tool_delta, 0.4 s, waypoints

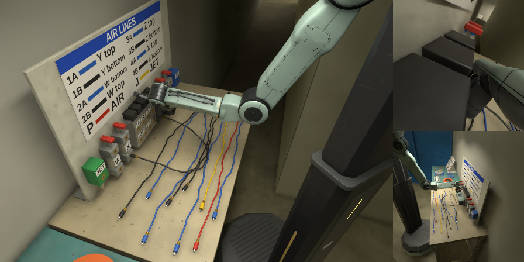R -161 715 917, -23 97 9, 36 0 93, 0, tips 22 42 128, 25 67 131, 8 54 76, -13 52 67. Base. Camera 762, 0 66 76, 100 0 0

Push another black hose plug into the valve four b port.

R511500501499500505500t503520488i504480486m500500499r500500500 B500500500
